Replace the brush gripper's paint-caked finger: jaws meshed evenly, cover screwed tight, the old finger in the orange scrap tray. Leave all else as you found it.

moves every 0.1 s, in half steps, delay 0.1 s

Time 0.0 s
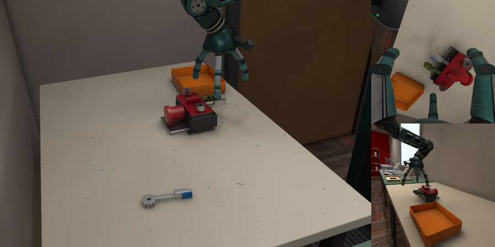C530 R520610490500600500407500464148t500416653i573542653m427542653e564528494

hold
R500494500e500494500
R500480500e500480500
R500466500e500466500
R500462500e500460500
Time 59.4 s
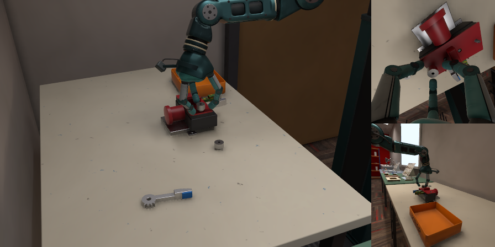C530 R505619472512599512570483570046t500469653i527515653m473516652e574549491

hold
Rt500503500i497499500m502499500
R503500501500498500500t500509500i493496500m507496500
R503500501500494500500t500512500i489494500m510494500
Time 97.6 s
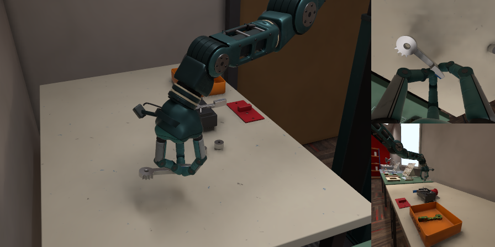C530 R492619400500600500585500553006t500496644i518510651m493504647e556552453

R500458500i453471447m535483464e500456500
R500456500i453471447m535483464e500456500
R500456500i453471447m535483464e500456500
R500456500i453471447m535483464e500456500
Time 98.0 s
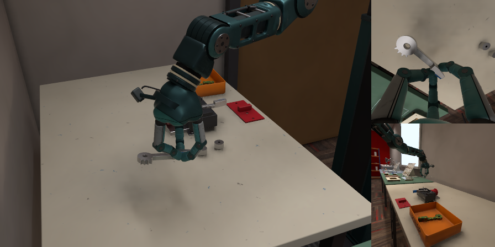C530 R492610400500600500585500553006t500496644i518510651m493504647e556542453

R500458500i453470447m535483464e500456500
R500454500i453470447m535483465e500458500
R501458502i453470447m535483465e500458500
R501456502i453470447m535483465e500456500
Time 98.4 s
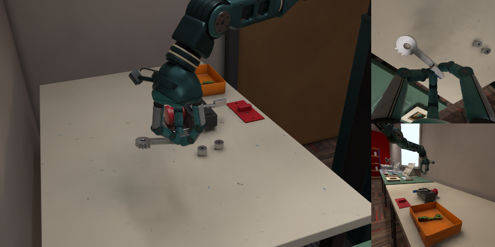C530 R492600400500600500585500553006t500496644i518510651m493504647e556533453

R500456500t501524480i453470447m535484465e500454500
R500456500t501524480i453470446m535484465e499454498
R500462500t501524480i453470446m535484465e499452498
R500474500t501524480i453470446m535484466e497458499
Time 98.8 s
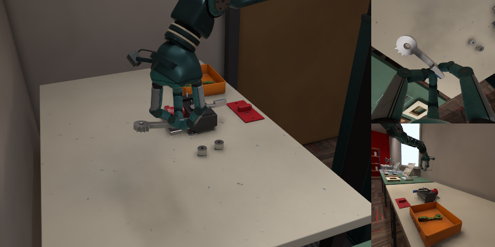C530 R492592400500600500585500553006t500496644i518510651m493504647e556523453

R500488500t501524480i453470446m535484466
Rt501524480i453470446m535484466
Rt501524480i453470446m535484466
Rt501524480i453470446m535484467
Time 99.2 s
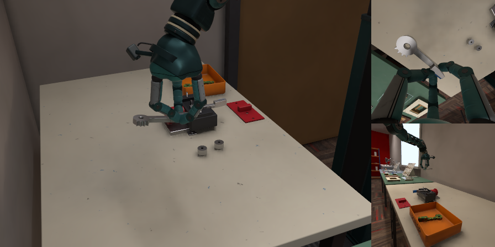C530 R492590400500600500585500553006t500496644i518510651m493504647e556521452

Rt501524480i453470446m535485467
Rt501524480i453470446m535485467
R502500506500508500500t501523480i453470446m534485468
R505504513502520499500t501523480i454470447m534485469
R509512524501540497500t501523480i454470447m534486469
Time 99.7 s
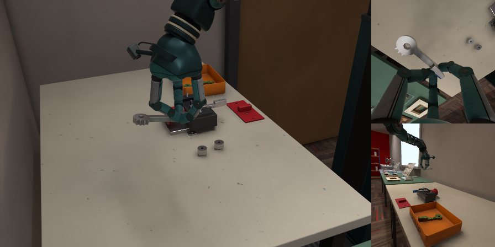C530 R493591401500600500588499547006t500496644i518510651m493504647e557522453

R514518537502560495500t501523480i454470447m534486469
R520526548502576493500t501523480i454470446m534486469
R522528554502588493500t501523479i454470446m534486469
R523528560500594494500t501524480i454470446m534486470
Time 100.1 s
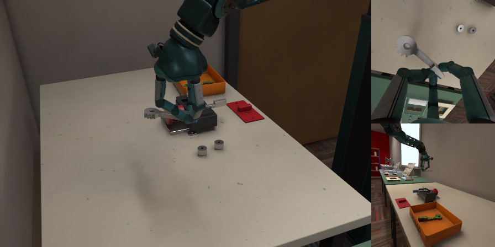C530 R497596411505600499600495497006t500496644i518510651m493504647e559526454

R523530562499594492500t501524479i454470445m534486469
R523530562497594493500t501524479i453470445m534486469
R523530560497594493500t501524479i454470445m534486470
R523530562495596493500t501524479i454470445m533486470
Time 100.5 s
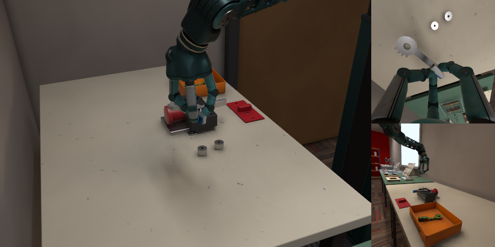C530 R502602424508599492574489434006t500496644i518510651m493504647e560528458

R523528560493594494500t502524480i454469446m533487471
R521526561494594496500t502524480i454469446m533487471
R515522556495594498500t502523479i454469445m533487471
R505516554497594499500t502523480i454469446m533487472
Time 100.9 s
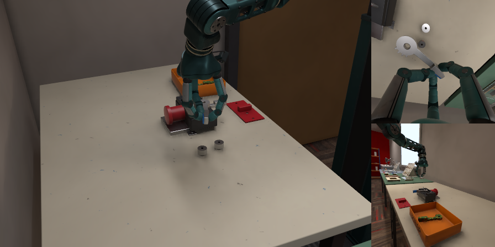C530 R505608436501599483514483402006t500496644i518510651m493504647e560533465

R493510550497594499500t502523480i454469446m533487472
R484504547499594498500t502524479i454469445m533487472
R480502544499594498500t502524479i454469445m533488472
R478498545500594500500t502523480i454469446m532488473
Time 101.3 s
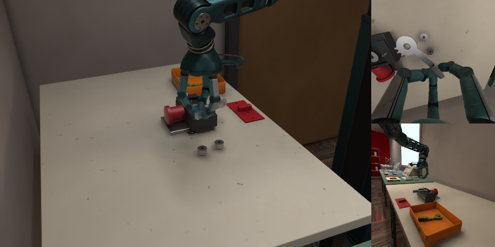C530 R503610446491598485448482416006t500496644i518510651m493504647e555532470

R479498546500594500500t502523480i454469446m532488474
R482498548500594500500t502523480i454469446m532488474
R482498548500594500500t502523480i454469446m532489474
R484500547499594498500t502523480i454469446m532489474
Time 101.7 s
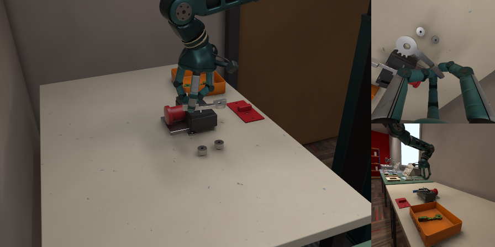C530 R498609456483598495407482469006t500496644i518510652m493504647e551530476

R484500547499594498500t502523480i454469446m531489475
R484500547500596500500t502523480i454469446m531489475
R484500547500596500500t502523480i454469446m531489475
R491500548500596500500t502523480i454469446m531490476
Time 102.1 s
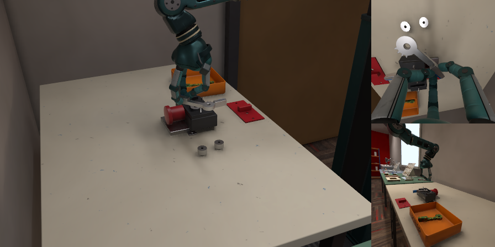C530 R495609466484598507409483537006t500496644i518510652m493504647e550532484

R497500548500594500500t502523480i454469446m531490476
R511502545500594500500t502523480i454469446m531490476
R523504545500594500500t502523480i454469446m531490477
R538508543500594500500t502523480i454469446m530490477
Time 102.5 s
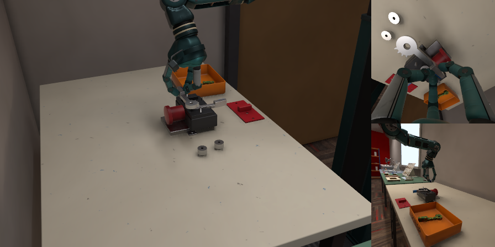C530 R496610476492599515454483587006t500496644i518510652m493504647e557540492

R546508542500594500500t502523480i454469446m530491477
R550508541498594501500t502523480i455469446m530491477
R550508541498594501500t502523480i455469446m530491478
R550510541500594500500t502523480i455469446m530491478
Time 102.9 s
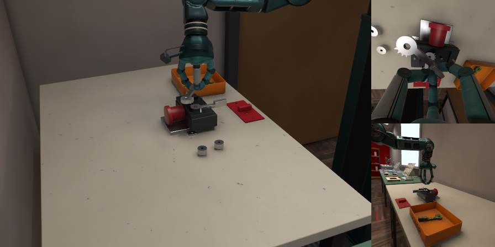C530 R507612485504599516520484597006t500496644i518510651m493504647e574550497

R547510540500592500500t502523480i455469446m529492478
R541512536498582501500t502523481i455469447m529492479
R535516530500566500500t502523480i455469446m529492479
R522520519500544500500t502523480i455469446m529492479
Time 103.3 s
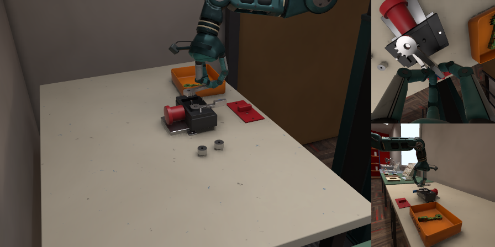C530 R516614493512599510571485569006t500496644i518510652m493504647e587554499

R512522508500522500500t502523480i455469446m529492479
R505520502502508499500t503523481i455469447m529493480
R501514502t503523480i455469446m529493480
R500508500t503523480i455469446m528493480
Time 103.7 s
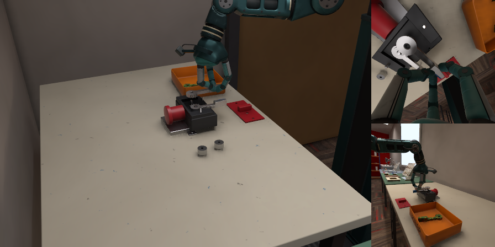C530 R517618494513599509578484561006t500496644i518510652m493504648e589555499

Rt503523480i455469446m528493480
Rt503523480i455469446m528493480
Rt503523480i455469446m528493481
Rt503523480i455469446m528493481
R498502501t503523480i455469445m528494481
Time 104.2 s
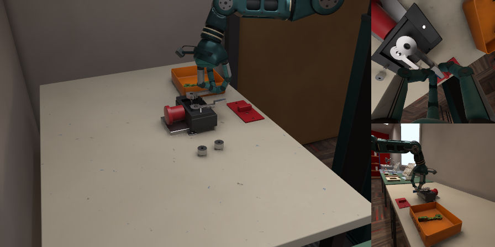C530 R517619494513599509578484561006t500496644i518510651m493504648e589555499

R498504501t503523480i455469445m528494481
R498508501503498501500t503523481i455469446m528494482
R498514501t503523480i455469445m528494482
R498518501503498501500t503523480i455469445m528494482
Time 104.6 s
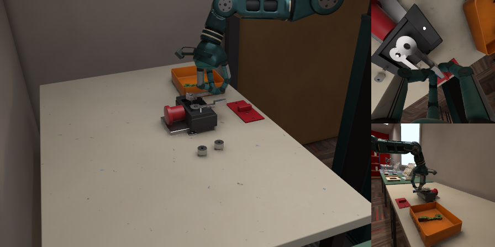C530 R517621494512599511577484562006t500496644i518510651m493504648e589555499

R498518501t503523481i455469446m527495483
R500518500t503522481i455469446m527495483
R500516500t503522481i455468446m527495483
R500512500t502520485i454471451m534480462
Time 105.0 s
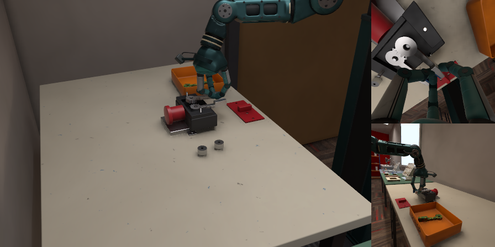C530 R517624494512599511577484562005t500496644i518510651m493504648e589554499

R498508501t502520485i454471450m534480461
Rt503521482i455470448m527484474
Rt503521483i455470449m527484475
Rt503520483i455470449
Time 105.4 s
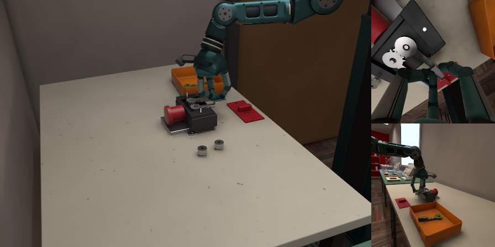C530 R517625494512599511577484562005t500496644i518510652m493504648e588554499

Rt502520485i454471450m534480462
Rt503521483i455470448m527484474
R497498499501500497500t503521483i455470448
R497494499502500495500t503521484i455470449m527484475
R497494499504500494500t503521483i455470448
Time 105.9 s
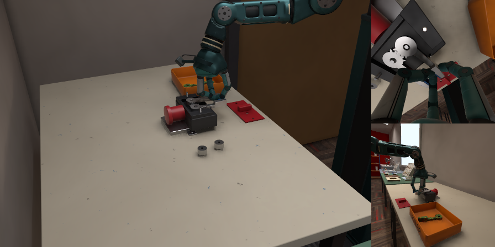C530 R517625494514598512577482562005t500496644i518510652m493504648e587554499

R497494499505500492500t503521484i455470449
R497498499506500493500t503520484i455470449
R497504499503500497500t503520484i455470449
R497508499t503520484i455470449
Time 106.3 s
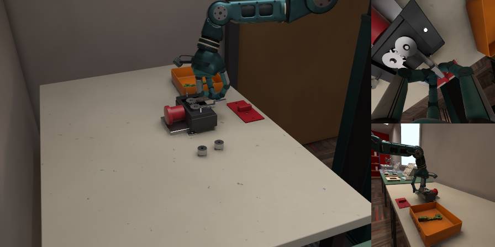C530 R517625494518597515576476561005t500496644i518510652m493504648e585553498

R498506501t503520484i455470449
R498504501t503520485i455470450m527485476
Rt503520485i455470450
Rt503519486i454472451m533481463
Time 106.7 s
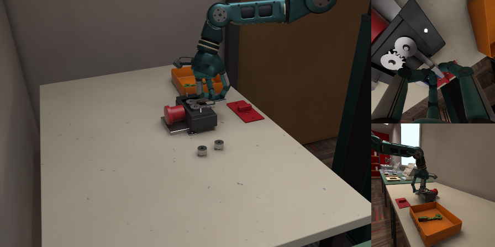C530 R517625494518597515576476561005t500496644i518510652m493504648e584553498

Rt503519486i454472451
Rt503518487i457473457m524485479
Rt501508494i477484485m512493492
R497500499499498498500t500499500i499500500m500500501
R500500500498498501500i501500500m499500500
R500498500496500506500t500498500m499501500
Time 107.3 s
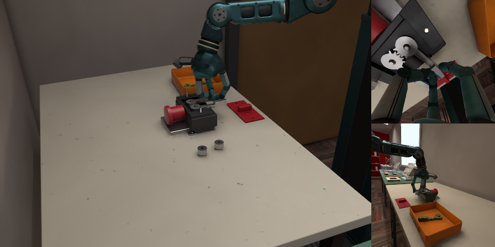C530 R517625494518597515575477562009t500494645i520512653m492505649e584553498

R503498501493502509500t500498500i500500499m499501499
R503496503491500510500t500497500i501501499m498501499
R505494502494500507500m498501500
R503490501497500503500t500498500
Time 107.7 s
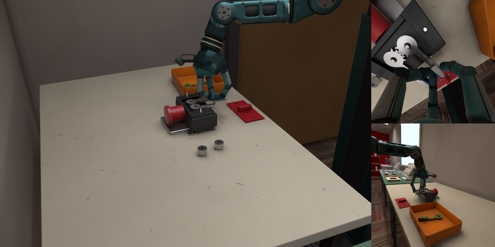C530 R517624494512599510577485562014t500491645i522513652m490506648e589555499

R502486499
R500478500500496500500
R505470502500488500500t500501500
R515462505499476503500t500495504i499500501m495503502
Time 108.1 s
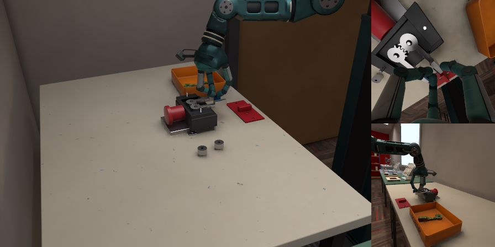C530 R517620494510599510574486566015t500491645i522513652m489506648e590555499

R534464511497458503500t500490506i498499501m492504503
R553470516495444504500t500488506m492505504
R568484521493432503500t500491504i499499500m494504503
R578500524492424501500t500495502
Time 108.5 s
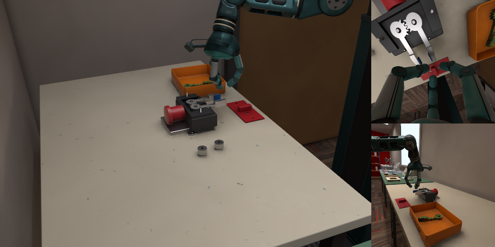C530 R527614498503600509545490589028t500479651i521512653m481511652e599556500

R571518522491422499500t500497501
R556536519491422499500m499501500
R535548512491430499500
R517550506492440497500t500499500
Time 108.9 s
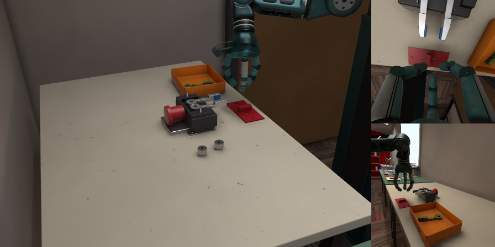C530 R539620502499600503491497600031t500476652i521512653m480512652e602556501

R505540502495456498500
R501528502497470499500
R500516500499484498500
hold
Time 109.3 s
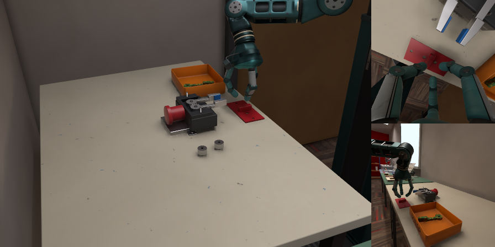C530 R540627502500600500467500594032t500476652i521512653m479512652e597556502

hold
R500510500t500499500i501501500m499501500
R500522500t500495500i504503500m496503500
R500532500
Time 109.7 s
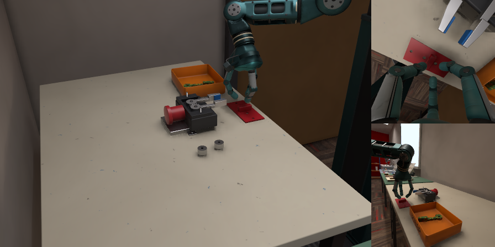C530 R540629502500600500467500594034t500474652i522512653m478513652e596556502

R500534500
R500530500t500499500
R500522500
hold
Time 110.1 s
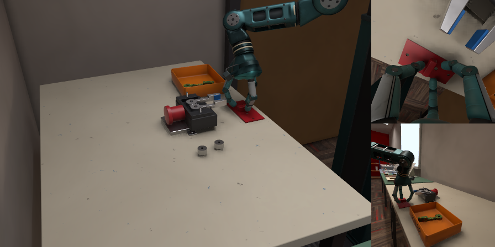C530 R540635502500600500467500594041t500471652i525514653m475514652e594556502

hold
R500500500
hold
Rt500502500i497498500m502499500
Rt500508500i492496500m507496500
Rt500511500i489494500m510494500
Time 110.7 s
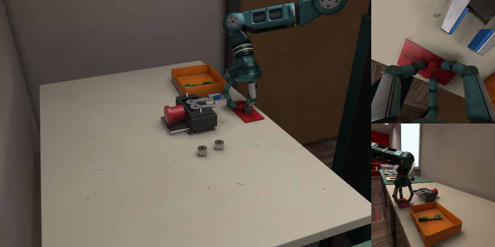C530 R540635502500600500467500594039t500472652i524514653m476514652e594555502

Rt500506500i496498500m505497500
Rt500509496i487493493m513493493
Rt500522486i471483477m529484478
Rt500536473i459476457m541477458
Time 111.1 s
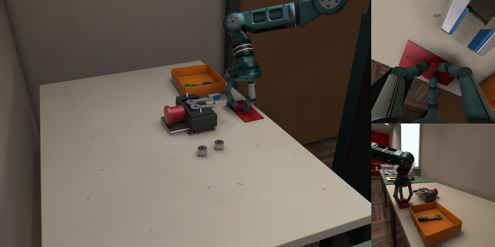C530 R540635502500600500467500594019t500480652i514508650m486508650e594556502

Rt500540468i464479460m536479462
R500498500t500546464i468481467m531481469
R500492500t500544467i470481469m529482471
R500484500i470480469m529481471
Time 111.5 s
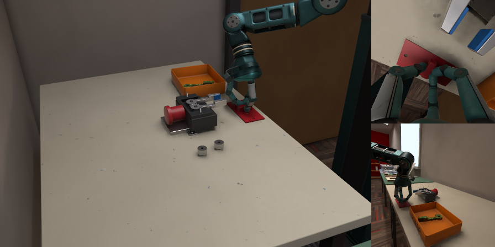C530 R540635502500600500467500594008t500477652i505503645m494503645e594556502

R500468500i470480469m529481471
R500448500i471480469m528480471
R499428498501502504500t500545466i471479468m528480470
R494418496505502507500i471479468m527479470
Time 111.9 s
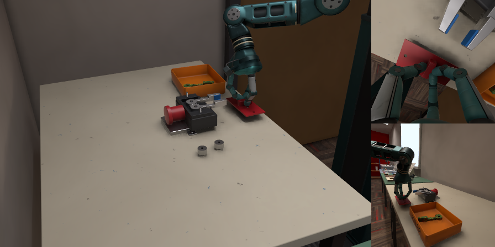C530 R540627502500600500467499594007t500477652i505503646m495503646e598556502

R479426491505502509500i472478469m527479471
R458444486504502509500t500545465i472478469m527479471
R435468480498500501500i473478469m526478471
R414486475494498489500i473477470m526478472
